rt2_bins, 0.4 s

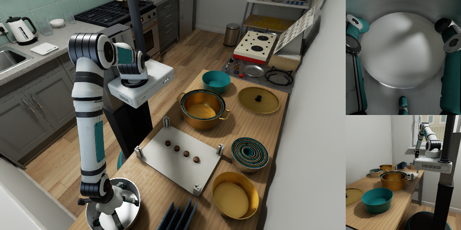R 371 -468 40, 0 1 -100, 16 99 1, 155, tips 0 -89 143, 82 -28 146, 50 67 147, -50 68 147, -82 -29 146. Base. Camera 706 -472 835, -43 52 -74, 79 61 -3

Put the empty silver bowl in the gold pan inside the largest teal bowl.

0 128 128 128 128 128 128 0 128 131 131 131 128 125 130 131 125 127 132 124 125 128 125 128 128 128
